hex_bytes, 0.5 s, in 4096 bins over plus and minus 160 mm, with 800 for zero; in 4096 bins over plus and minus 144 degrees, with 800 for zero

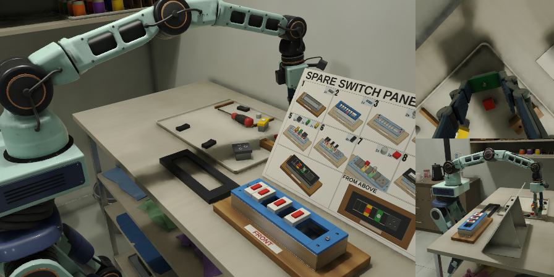R 249 479 1089, 11 99 2, 11 1 -99, 49. Base. Camera 545, -2 44 90, 100 6 0

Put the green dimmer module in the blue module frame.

5B99493F67F97FC849B44800800800
